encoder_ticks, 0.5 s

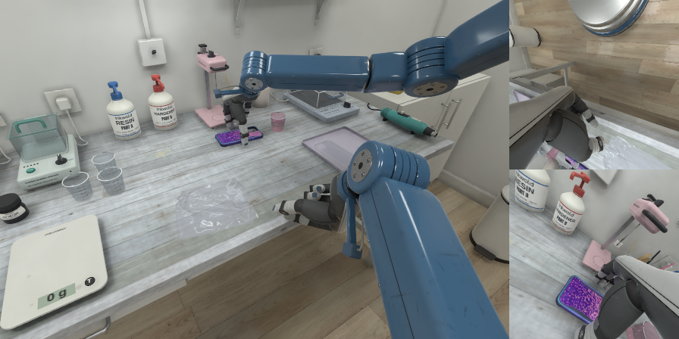R joints 31 38 -26 71 10 -72 63, 816 -588 28, -3 -2 -100, 63 -78 0, 108, tips 21 2 177, 30 131 178, 5 131 178, -18 132 172, -39 133 152. L joints 35 12 -78 103 -161 67 89, 580 -207 55, 85 -26 -46, 53 41 74, 9, tips 22 -44 176, 22 -88 178, 9 -62 105, -14 -57 94, -30 -56 85. Torso joints 502. Camera 546 229 507, 19 -77 -61, -97 -25 0
2397,2475,1751,2852,2165,1225,2770,108,21,2,177,30,131,178,5,131,178,-18,132,172,-39,133,152,2444,2181,1165,3215,214,2807,3057,9,22,-44,176,22,-88,178,9,-62,105,-14,-57,94,-30,-56,85,502

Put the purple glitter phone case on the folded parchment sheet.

2394,2469,1750,2837,2157,1241,2774,103,22,8,177,30,128,178,5,129,178,-18,132,172,-39,134,152,2444,2180,1165,3214,215,2807,3057,9,22,-45,176,22,-89,178,9,-62,105,-14,-57,93,-30,-55,85,502
